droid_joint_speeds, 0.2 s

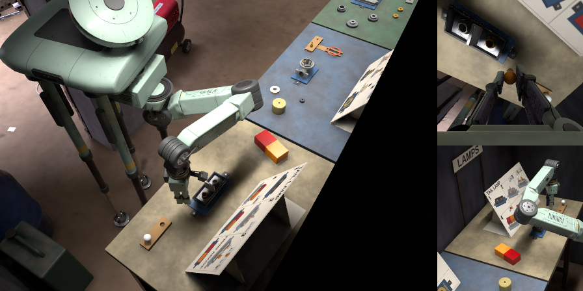R joints -13 110 67 118 62 99 -127, 462 -295 113, 0 0 -100, 28 -96 0, 23. Torso joints 569. Base. Camera 827 -793 1180, -25 55 -80, 93 37 -4

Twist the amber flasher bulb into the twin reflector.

[-0.36, -0.13, -0.13, 0.11, 0.02, 0.13, 0.23, 0.84, 0.000, 0.000, 0.000, 0.00]
